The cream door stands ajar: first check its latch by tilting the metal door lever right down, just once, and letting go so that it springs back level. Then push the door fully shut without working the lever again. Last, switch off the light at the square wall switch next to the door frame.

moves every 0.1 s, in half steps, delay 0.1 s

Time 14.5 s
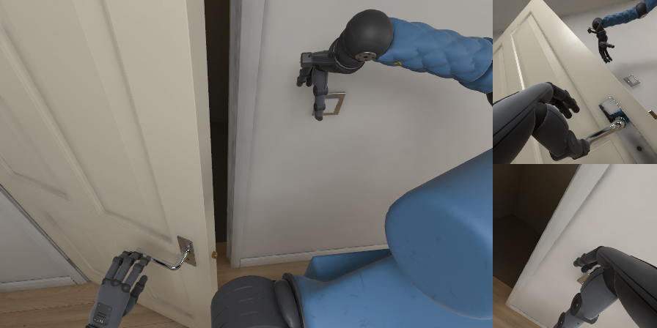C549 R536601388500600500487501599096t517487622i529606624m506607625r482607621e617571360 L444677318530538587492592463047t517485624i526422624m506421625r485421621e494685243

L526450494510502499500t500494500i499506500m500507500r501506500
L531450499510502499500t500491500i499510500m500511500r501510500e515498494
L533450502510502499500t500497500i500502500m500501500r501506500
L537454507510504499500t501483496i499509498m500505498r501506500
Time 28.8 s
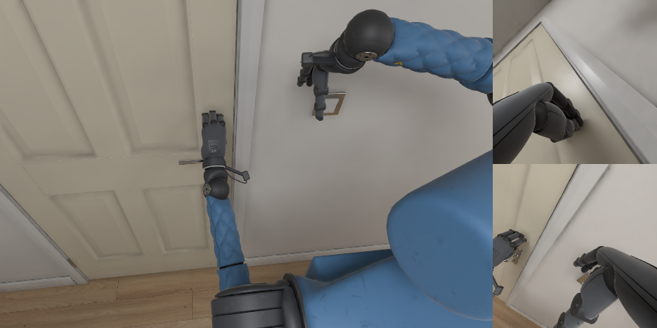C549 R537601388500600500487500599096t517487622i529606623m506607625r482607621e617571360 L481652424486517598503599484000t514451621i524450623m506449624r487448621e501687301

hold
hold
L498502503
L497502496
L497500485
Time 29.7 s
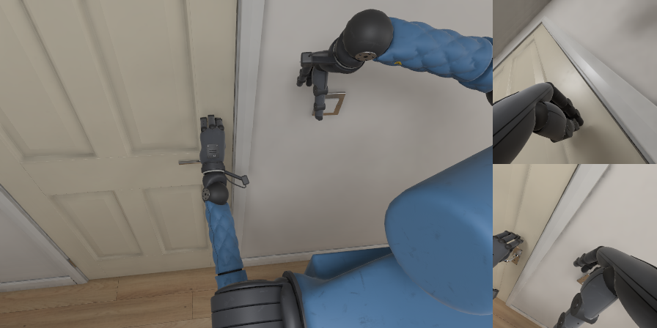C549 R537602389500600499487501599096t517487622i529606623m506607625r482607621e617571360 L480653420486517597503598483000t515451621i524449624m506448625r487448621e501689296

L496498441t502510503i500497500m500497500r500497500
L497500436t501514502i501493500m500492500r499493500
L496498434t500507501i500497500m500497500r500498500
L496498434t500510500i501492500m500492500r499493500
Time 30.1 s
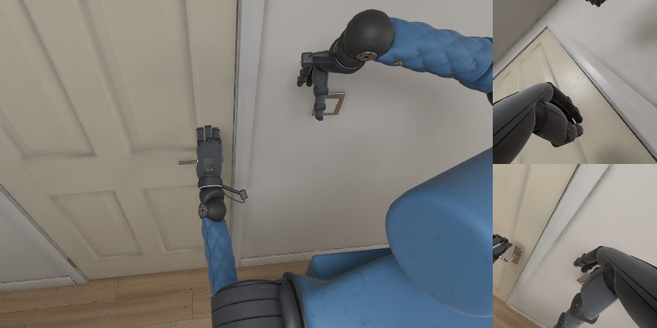C549 R537601388500600500487501599096t517487622i529606624m506607625r482607621e617571359 L479653406485518597503598483002t517462623i524443624m506443624r486442621e499691283

L498498435t500503500i500498500m500498500r500498500
L497498439t500507500i501493500m500493500r499493500
L496498445t500503500i500497500m500497500r500497500
L497500452t500508500i501492500m500492500r499492500e497496457
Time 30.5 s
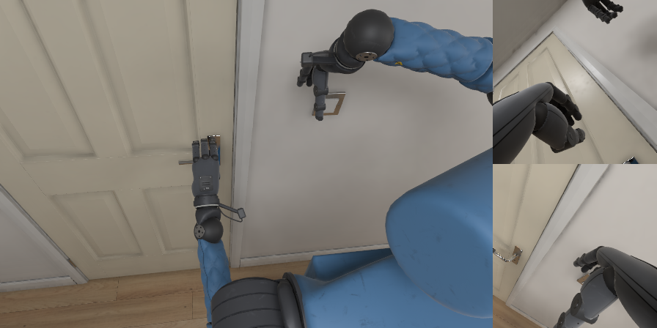C549 R537601388500600500487501599096t517487622i529606624m506607625r482607621e617571359 L477653393486517597503598483015t517469623i525438624m506438624r486438621e498692269

L498500458t500503500i500498500m500498500r500497500
L499498465t500507500i501493500m500493500r499493500
L501498473t500511500i501490500m500490500r499490500
L501498482t500516500i501485500m500484500r499487500
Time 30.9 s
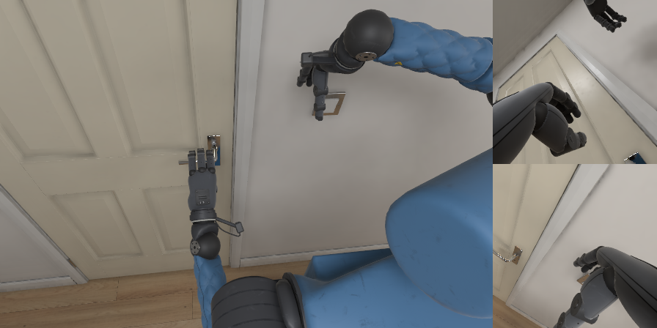C549 R537601388500600499487501599096t517487622i529606624m506607625r482607621e617571360 L476654382485517597503598483027t517475623i526431624m506431624r485431621e498691260

L501498489t500518500i502483500m500483500r499485500
L501498494t500519500i502482500m500482500r498482500
Lt500518500i502482500m500482500r498481500
Lt500518498i502483499m500482500r499484500
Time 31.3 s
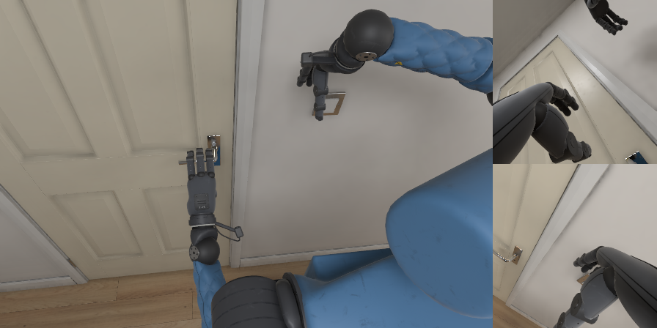C549 R537601388500600500487501599096t517487622i529606623m506607625r482607621e617571360 L476654380486517597503598483067t516495623i527411624m506411625r484413621e499690258

hold
Lm500493500r499493500
hold
hold
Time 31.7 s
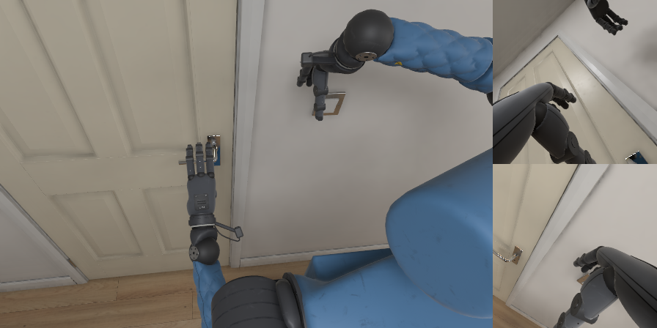C549 R537601388500600500487501599096t517487622i529606623m506607625r482607621e617571360 L476654380486517597503598483096t516512622i529394623m506394625r482396621e499690258

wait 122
Lt501500501
Lt507498501i500497499m500499500
Lt536475502i501490496m500491498r500496499
Lt557445489i503475485m500477494r499485494
Lt553418469i504469478m500464484r498477489
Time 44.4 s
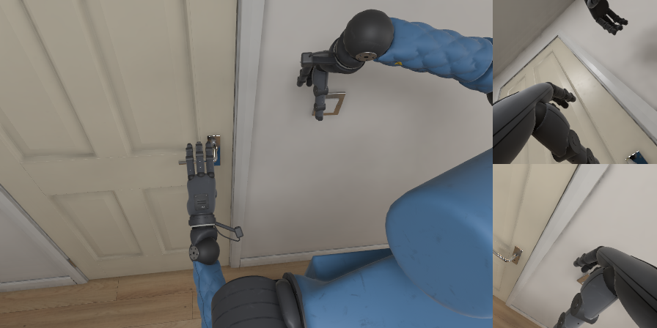C549 R537601388500600500487501599096t517487622i529606624m506607625r482607621e617571360 L476654380486517597503598483096t527508623i529391622m506391625r482393621e499690258

Lt516410454i503476481m500470484r497473482
Lt488433461m500482487r498480485
Lt479464479i501495494m500491492
Lt486489495i500498498r499493494
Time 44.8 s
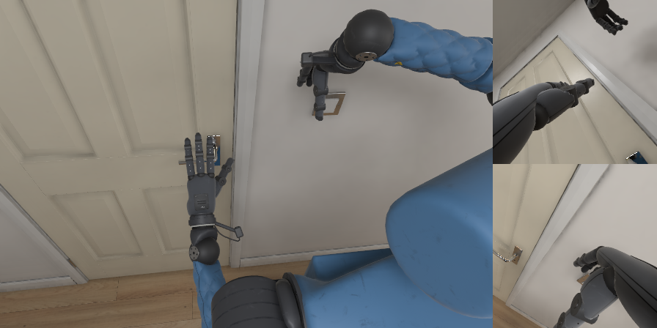C549 R537601388500600500487501599096t517487622i529606624m506607625r482607621e617571360 L476654380486517597503598483045t581421587i533363604m506356610r479367608e499690258

Lt493505506i498521516m500517511r501508506
Lt492520512i494555526m500571517r505552519
Lt483534511i492579521m500600485r508592497
Lt471543503i493569507m500582457r507587460
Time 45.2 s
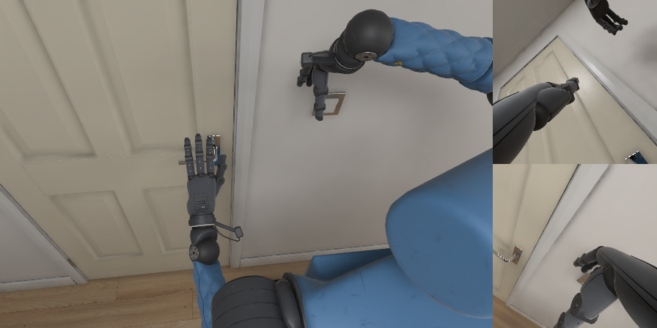C549 R537601388500600500487501599096t517487622i529606624m506607625r482607621e617571360 L476654380486517597503598483020t561403579i532372611m506360612r479364605e499690258

Lt470539495m500538454r503550449
Lt480524494m500508477
Lt489510495i500503499
Lt490503496i500497501r500500496
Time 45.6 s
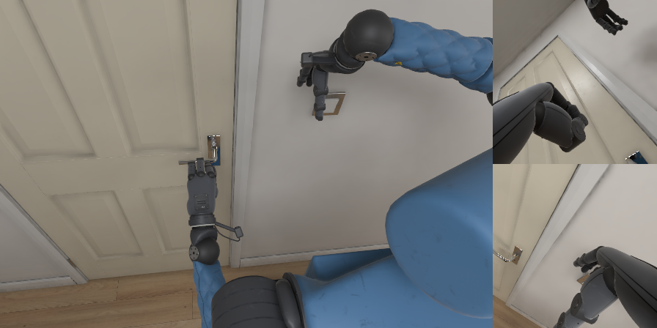C549 R537601388500600500487501599096t517487622i529606623m506607625r482607621e617571360 L476654380486517597503598483000t535448588i523454623m506455578r487460573e499690258

Lt490502494i500496502m500500499
Le507500504
Lt490502496e514502508
Lt490502495i501492503e517502510
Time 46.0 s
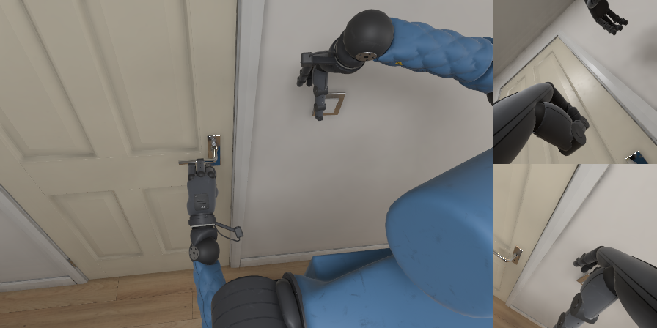C549 R537601388500600500487501599096t517487622i529606623m506607625r482607621e617571360 L476654380486517597503598483000t534453586i523461620m506456575r487460567e500690258

Lt490502496e520502509
Lt490502495i501492504e521502512
L507494504500502500500t490502496i501493504e508502514
L513490514500504500500i500496502
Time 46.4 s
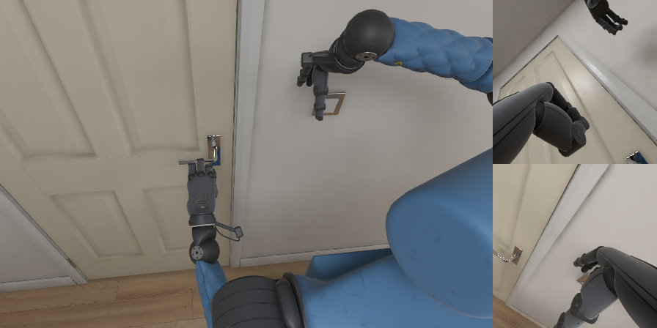C549 R537601388500600500487500599096t517487622i529606624m506607625r482607621e617571360 L476654380486517597503598483000t533456586i523460621m506456575r487460567e504691260

L517490523500506500500t498500498i500500501
L520490525500508500500t499499498
L527488526500508500500i500499500
L532486529499508502500
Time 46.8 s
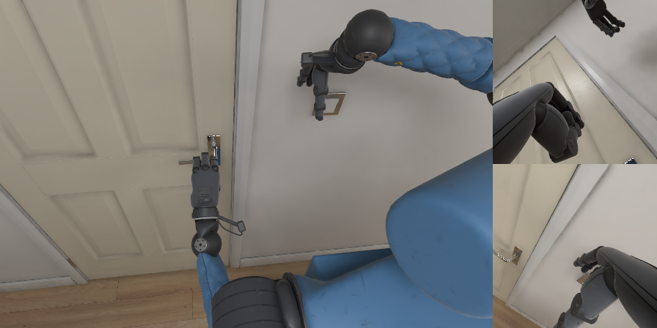C549 R537601388500600500487500599096t517487622i529606623m506607625r482607621e617571360 L479652385490517598502598483000t524457582i523454623m506456575r487460567e501691263

L538486530500510500500
L542486531500510500500
L549486532500510500500
L553484532500510500500
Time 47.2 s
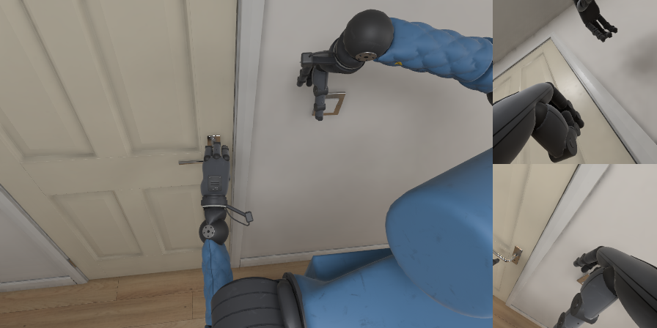C549 R537601388500600500487500599096t517487622i529606624m506607625r482607621e617571360 L488650392497518598501598482000t524456581i523453623m506456575r487460567e495691269

L559484533500510500500
L564482533500510500500
L569482532502508501500
L574484532502508501500
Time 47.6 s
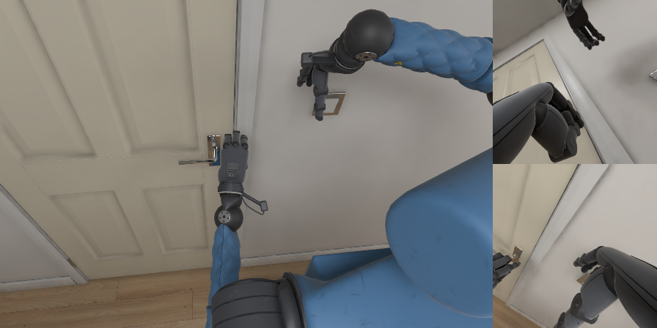C549 R537601388500600500487500599096t517487622i529606623m506607625r482607621e617571360 L501647400504518598500598482000t524456581i523453623m506456575r487460567e492691278

L576482531500508500500e505496549
L576482531499508502500e508494548
L577484529499508502500
L578486528500506500500
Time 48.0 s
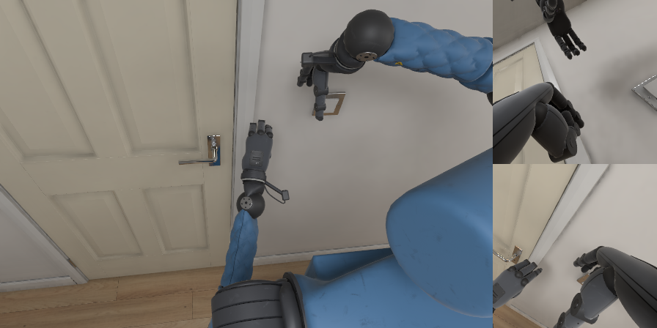C549 R537601388500600500487500599096t517487622i529606624m506607625r482607621e617571359 L515644406509517598499599483000t524456581i523453623m506456575r487460567e495690288

L578486528500504500500
L578486525500504500500
L574488523500504500500e545488534
L570490523500504500500e538488535
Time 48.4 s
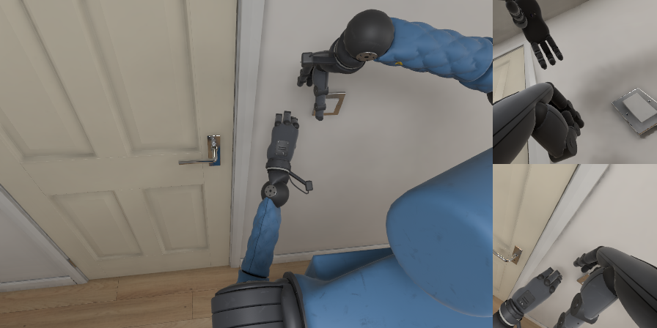C549 R537601388500600500487500599096t517487622i529606624m506607625r482607621e617571359 L535641414513517598498598483000t524456581i523453623m506456575r487460567e505689297

L563490522e527486533
L561492518500502500500e512484536
L557492516e502484538
L551494515500502500500e497484537
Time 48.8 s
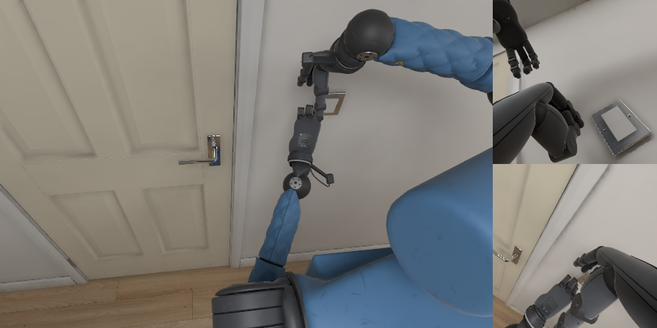C549 R537601388500600500487500599096t517487622i529606623m506607625r482607621e617570359 L550639419515517597497598483000t524456581i523453623m506456575r487460567e512686304

L545494514e495484538
L541496513e493482537
L533498511e490482534
L527496508e487484532
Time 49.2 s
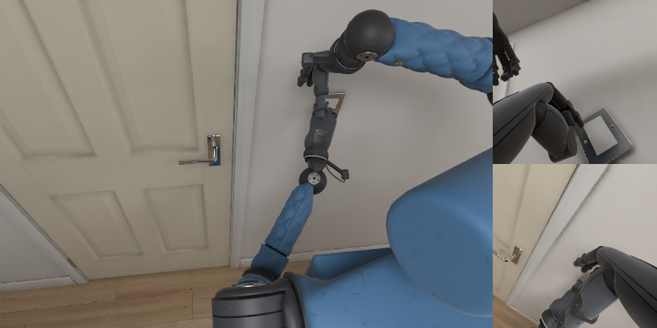C549 R537602388500600500487501599096t517487622i529606624m506607625r482607621e617571359 L560639423515517597497599483000t524456581i523453623m506456575r487460567e511682312

L519498504500502500500
hold
hold
hold
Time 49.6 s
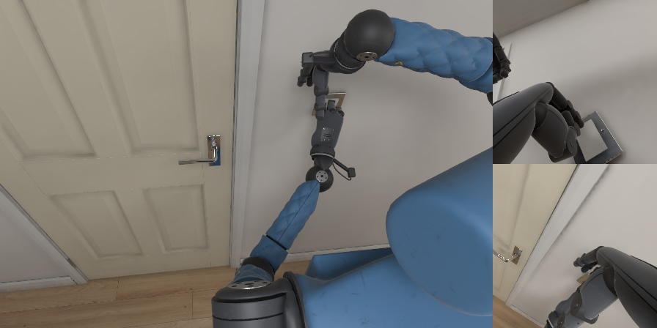C549 R537601388500600499487501599096t517487622i529606624m506607625r482607621e617571359 L564639424516517597497599483000t524456581i523453623m506456575r487460567e509680316

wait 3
L497496498
hold
hold
L501498503e491492511
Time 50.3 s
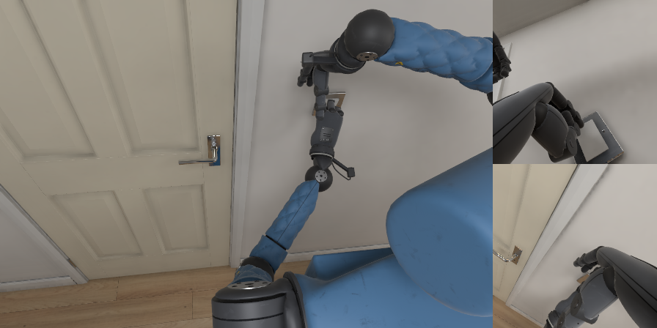C549 R537601388500600500487500599096t517487622i529606623m506607625r482607621e617571359 L564639424516517597497598483000t524456581i523453623m506456575r487460567e509680316

L500498509
L498498512e486486522
L498498512e482486524
L498496512
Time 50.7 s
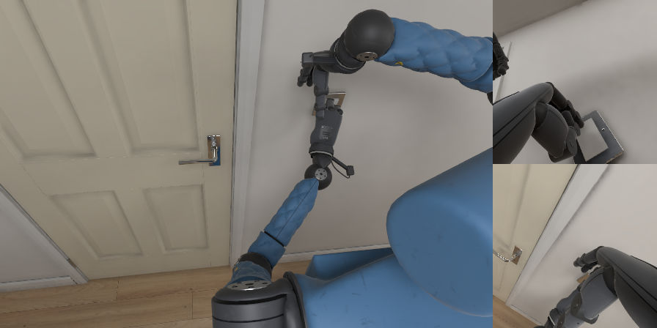C549 R537601388500600500487500599096t517487622i529606624m506607625r482607621e617571359 L564639426516517597497599483000t524456581i523453623m506456575r487460567e507678319

L499496511e488486521
L501496507
L499498506e489486516
L500498504i500497501
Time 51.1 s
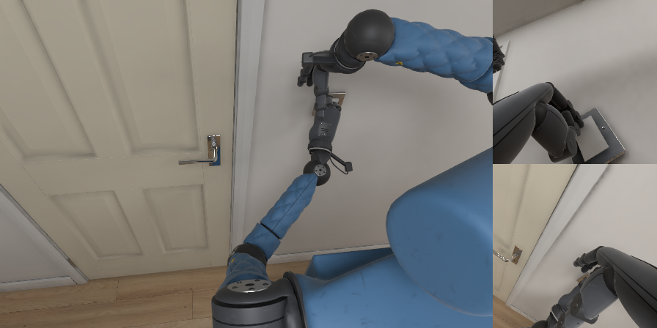C549 R537601388500600500487501599096t517487622i529606624m506607625r482607621e617571359 L563639430516517597497599483000t524456581i523453623m506456575r487460567e505676322

L497498505
L499498506i500501500
hold
L498498503i500498501
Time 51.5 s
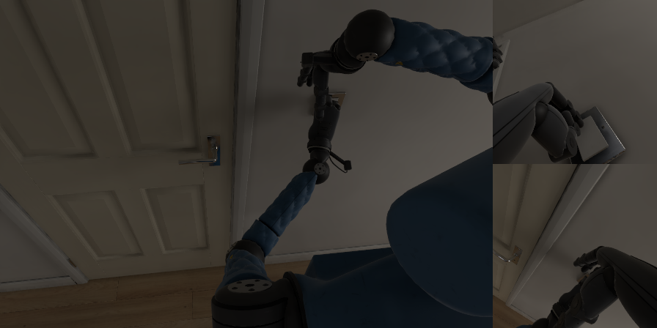C549 R537601388500600500487500599096t517487622i529606624m506607625r482607621e617570359 L563639431516517597497599483000t524456581i524452624m506456575r487460567e504674324

Li500501500
hold
Li500499500
L499500502
L499500493i500499500
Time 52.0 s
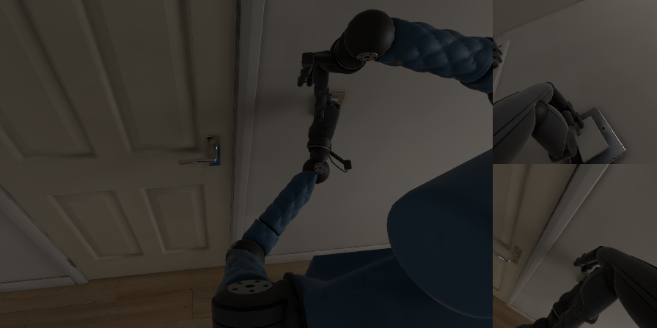C549 R537601388500600500487500599096t517487622i529606624m506607625r482607621e617571360 L563638431517517597497599483000t524456581i523454623m506456575r487460567e503674324

L501502482i500498501
L500498470i500500501
L498496462
L492500457
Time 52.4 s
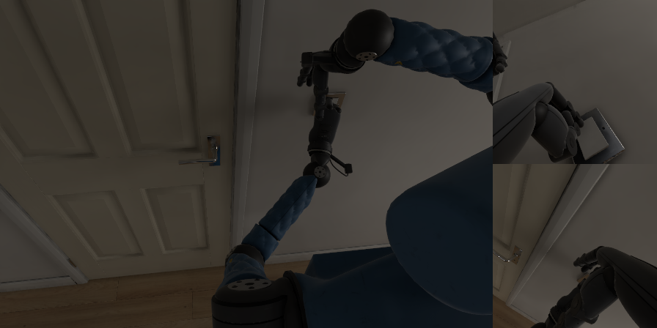C549 R537602389500600499487501599096t517487622i529606624m506607625r482607621e617571360 L563639427516517597497598483000t524456581i524452624m506456575r487460567e503676322

L486502451
L478504449e470520467
L471504449e452512475
L464508450e439506478
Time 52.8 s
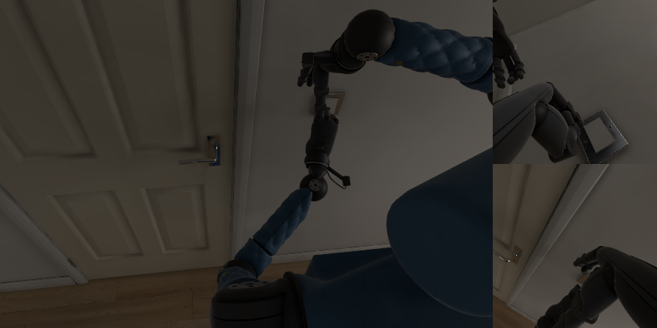C549 R537601388500600500487501599096t517487622i529606624m506607625r482607621e617571359 L559640416516517597497598483000t524457581i523453624m506456575r487460567e499681314

L456510452
L453510458
L452510462e464512454
L451510466
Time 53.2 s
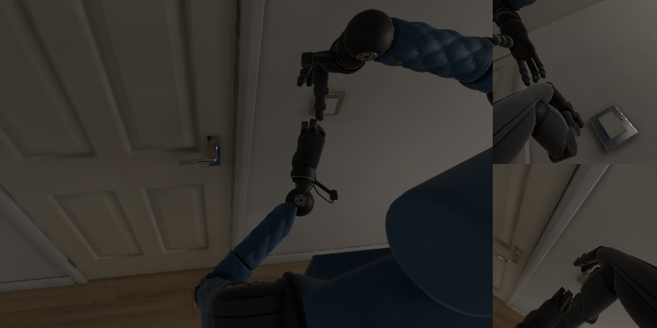C549 R537601388500600500487501599096t517487622i529606623m506607625r482607621e617571359 L549643407516517597497598483000t524457581i523453624m506456575r487460567e486683307

L449508469
L455506475
L461504480
L469502485
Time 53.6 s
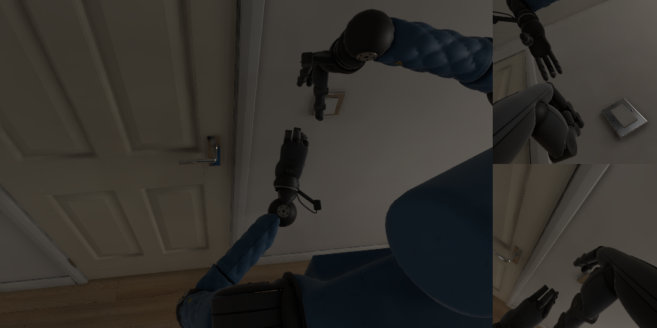C549 R537601388500600500487501599096t517487622i529606624m506607625r482607621e617571359 L538645401517517597497598483000t524457581i523453624m506456575r487460567e477684298

L477502487
L484502489
L488500493
hold
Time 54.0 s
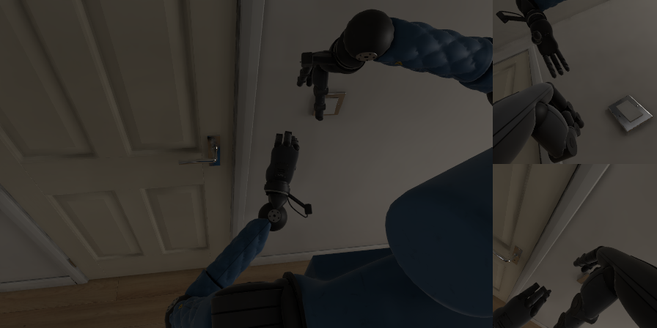C549 R537601388500600500487501599096t517487622i529606624m506607625r482607621e617571359 L533646399517517597497598483000t524457581i523453624m506456575r487460567e472683294

L499498497
hold
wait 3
L504496497
hold
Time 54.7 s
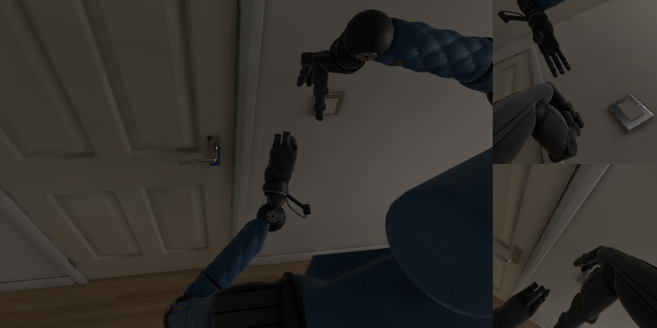C549 R537601388500600500487501599096t517487622i529606624m506607625r482607621e617571359 L532646399516517597497599483000t524457581i523453624m506456575r487460567e471683293

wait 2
Lt500499502i500497501m500500501
Lt499500514i502483504m500499511r500501505
Lt497516536i503467505m500490532r500499524
Lt494545540i505451500m500462546r499473549
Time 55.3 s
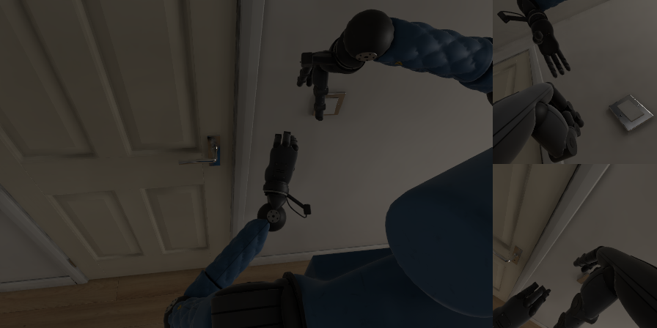C549 R537601388500600500487500599096t517487622i529606624m506607625r482607621e617571359 L532646399516517597497599483000t523456584i524449625m506456578r487460567e471683293

Lt494555526i504460498m500440537r495439548
Lt497541508i503471495m500447518r495439530
Lt499521498i502485496m500471503r497462507
Lm500489499r499485498
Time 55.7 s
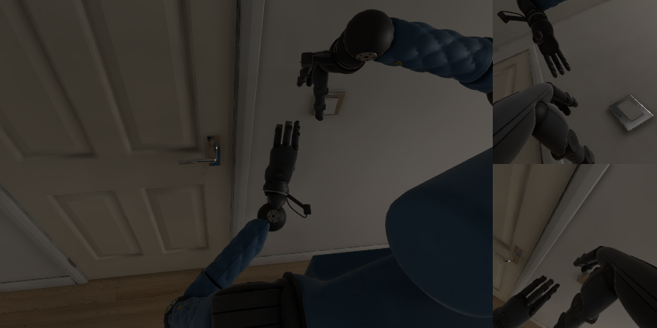C549 R537601388500600500487501599096t517487622i529606624m506607625r482607621e617571359 L532646399516517597497599483075t517500624i528405627m506412625r485423621e471683293

Lr499492499
hold
hold
hold
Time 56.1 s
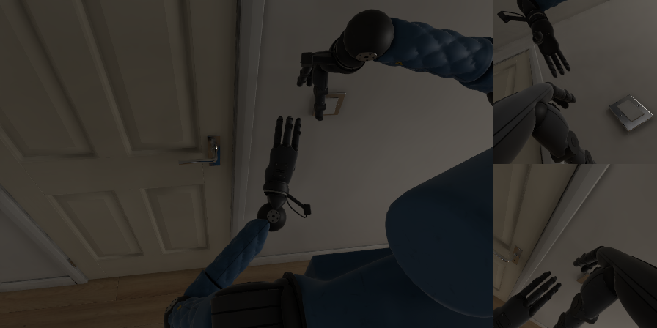C549 R537601388500600500487501599096t517487622i529606624m506607625r482607621e617571359 L532646399516517597497599483096t517512622i529394624m506393625r482394621e471683293

hold
hold
hold
hold
